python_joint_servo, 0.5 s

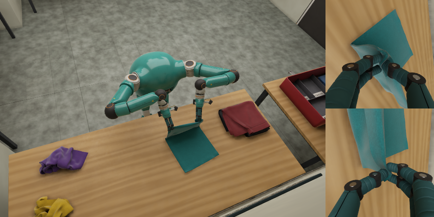R joints 130 71 -59 126 85 -93 88, 507 -108 951, 54 11 -84, 84 -7 53, 0, tips 0 6 141, 12 20 145, -12 20 146. L joints 133 72 -64 126 85 -90 -125, 509 108 950, 54 -12 -83, 71 -47 53, 0, tips 0 12 146, 12 -3 147, -12 -3 146. Torso joints 279. Base. Camera 1044 -476 2130, -48 27 -83, 37 92 8
right.servo_j([2.268, 1.236, -1.036, 2.204, 1.476, -1.621, 1.534])
right.gripper.move(0.000)
right.move_thumb(0.000, 0.006, 0.141)
right.move_index(0.012, 0.020, 0.145)
right.move_middle(-0.012, 0.020, 0.146)
left.servo_j([2.319, 1.260, -1.109, 2.207, 1.480, -1.569, -2.174])
left.gripper.move(0.000)
left.move_thumb(0.000, 0.012, 0.146)
left.move_index(0.012, -0.003, 0.147)
left.move_middle(-0.012, -0.003, 0.146)
torso.move(0.279)
base.move(0.000, 0.000, 0.000)

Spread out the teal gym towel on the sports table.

right.servo_j([2.201, 1.234, -1.045, 2.310, 1.555, -1.623, 1.620])
right.move_thumb(0.000, 0.025, 0.128)
right.move_index(0.012, 0.002, 0.138)
right.move_middle(-0.012, 0.000, 0.138)
left.servo_j([2.257, 1.253, -1.120, 2.315, 1.550, -1.572, -2.082])
left.move_thumb(0.000, -0.003, 0.138)
left.move_index(0.012, 0.010, 0.141)
left.move_middle(-0.012, 0.007, 0.142)
